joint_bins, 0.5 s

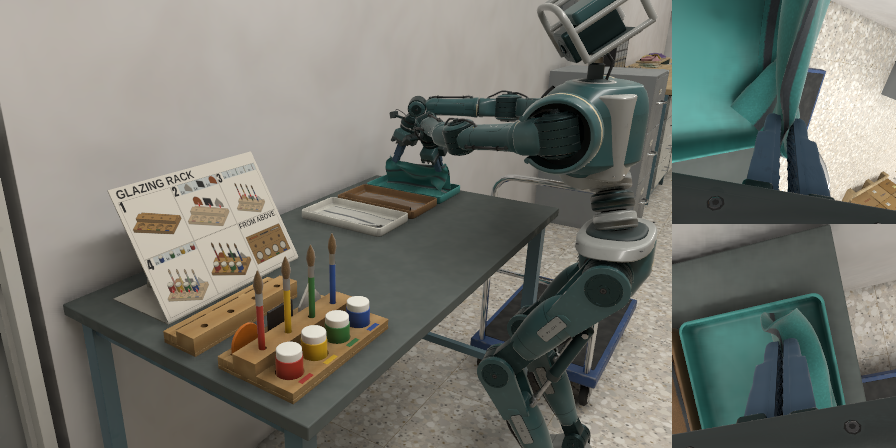R joints 81 24 -80 44 70 -69 -156, 706 -259 100, 37 -3 -93, -5 -100 1, 2. L joints 78 -21 -79 31 95 -61 -138, 533 -242 97, 1 -58 -81, -3 -81 58, 8. Torso joints 366. Base. Camera -254 1583 614, 52 -78 -35, -83 -55 -1

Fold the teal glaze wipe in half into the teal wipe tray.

124 114 121 119 117 130 136 0 123 136 124 136 123 126 128 10 128 128 128 128
